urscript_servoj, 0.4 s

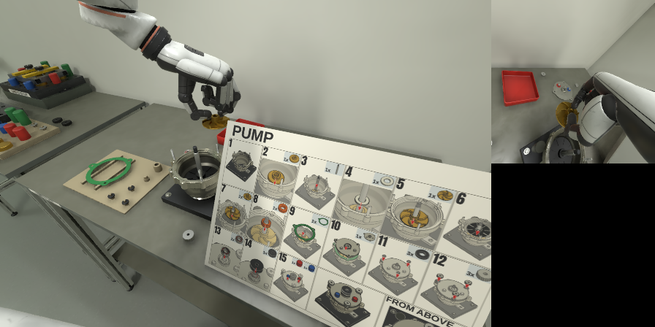R joints -11 16 108 -68 69 89, 625 -37 1054, 2 -6 -100, 37 -93 7, 4, tips 24 47 155, 26 82 158, 9 64 89, -14 61 79, -31 59 72. Torso joints 586. Camera 136 -216 1321, 76 17 -63, 18 -98 -5
servoj([-0.1919, 0.2847, 1.8847, -1.1858, 1.1968, 1.5467])
rq_move(247)
set_thumb([0.024, 0.047, 0.155])
set_index([0.026, 0.082, 0.158])
set_middle([0.009, 0.064, 0.089])
set_ring([-0.014, 0.061, 0.079])
set_little([-0.031, 0.059, 0.072])
set_torso([0.586])

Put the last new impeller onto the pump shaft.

servoj([-0.2523, 0.1221, 2.1056, -1.1930, 1.0822, 1.5854])
rq_move(254)
set_thumb([0.028, 0.064, 0.147])
set_index([0.029, 0.065, 0.148])
set_little([-0.031, 0.059, 0.073])
